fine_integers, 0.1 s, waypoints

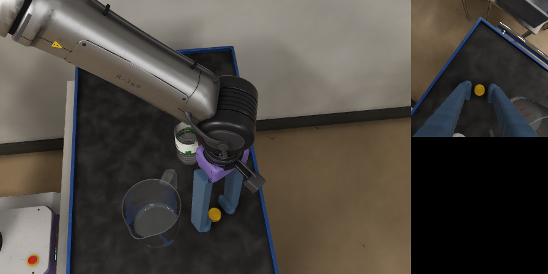R 897 -220 988, -1 0 -100, -87 -49 0, 46. Camera 820 -535 1897, 8 49 -87, 99 -12 2
89695,-22003,98826,27132,-15817,-87,4632

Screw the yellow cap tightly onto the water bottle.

89688,-21986,98590,27158,-15826,-13,4632
